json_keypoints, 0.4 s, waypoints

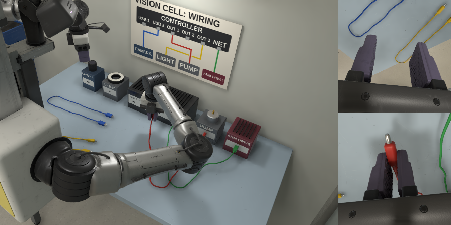R 541 -112 109, 5 2 -100, 38 -93 0, 11. L 466 184 307, 5 -4 -100, -63 -78 0, 46. Base. Camera -266 -672 968, 65 39 -65, 57 -82 8
{"right": {"points": [534.3, -115.2, 229.1, 534.7, -97.9, 109.4, 546.3, -126.6, 109.3]}, "left": {"points": [460.2, 188.1, 427.2, 445.5, 158.1, 307.4, 486.5, 209.3, 307.5]}, "base": [0.0, 0.0, 0.000]}

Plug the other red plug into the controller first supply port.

{"right": {"points": [546.4, -101.6, 233.0, 550.4, -89.4, 113.2, 556.4, -108.5, 113.2]}, "left": {"points": [460.3, 188.0, 427.5, 445.6, 157.9, 307.7, 486.6, 209.0, 307.7]}, "base": [0.0, 0.1, 0.000]}
